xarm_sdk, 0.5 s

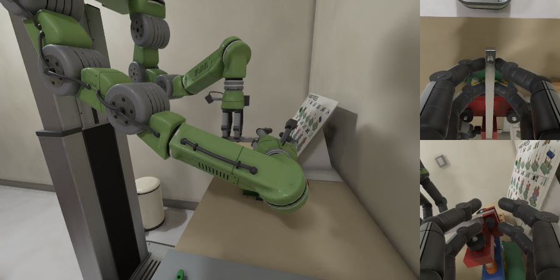R 550 19 176, -5 100 3, 94 5 -34, 20, tips 18 -18 146, 18 19 146, -18 19 146, -18 -19 146. L 423 58 167, -5 -1 -100, -1 100 -1, 5, tips 19 10 146, 18 -11 146, -18 -10 146, -18 11 146. Base. Camera 543 -552 345, -30 91 -28, 95 29 -6
right.set_servo_cartesian([550.0, 18.9, 176.2, -85.7, -69.9, -1.3])
right.set_gripper_position(137)
right.move_thumb(18.2, -17.8, 146.4)
right.move_index(18.4, 18.5, 146.4)
right.move_middle(-18.4, 18.8, 146.3)
right.move_ring(-18.4, -18.8, 146.1)
left.set_servo_cartesian([423.3, 58.2, 166.9, -179.6, -2.7, -179.3])
left.set_gripper_position(35)
left.move_thumb(18.6, 10.4, 146.1)
left.move_index(18.4, -10.8, 146.4)
left.move_middle(-18.4, -10.4, 145.7)
left.move_ring(-18.4, 10.9, 145.9)
base.move(0.0, 0.0, 0.0)

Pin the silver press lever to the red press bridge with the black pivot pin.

right.set_servo_cartesian([550.2, 17.5, 176.3, -85.7, -69.9, -1.3])
right.set_gripper_position(13)
right.move_thumb(18.2, -7.9, 146.4)
right.move_index(18.4, 9.0, 146.5)
right.move_middle(-18.4, 10.5, 146.3)
right.move_ring(-18.4, -11.3, 146.1)
left.set_servo_cartesian([422.8, 57.9, 167.2, -179.6, -2.6, -179.4])
left.set_gripper_position(0)
left.move_thumb(18.6, -15.9, 130.7)
left.move_index(18.4, 28.1, 120.4)
left.move_middle(-18.4, 24.8, 123.0)
left.move_ring(-18.4, -25.9, 122.2)
base.move(0.1, 0.0, 0.0)
